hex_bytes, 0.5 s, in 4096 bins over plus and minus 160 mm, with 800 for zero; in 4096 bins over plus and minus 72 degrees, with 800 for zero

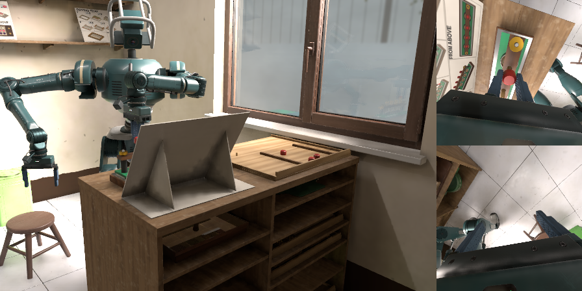R -749 561 1493, 0 100 0, -99 0 -14, 110. L -282 307 1281, 0 100 0, -69 0 73, 27. Base. Camera 1244, 0 25 97, 100 -2 0

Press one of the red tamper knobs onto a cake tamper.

8008008008008008000007FA7FF8A2800800800FEF800800800
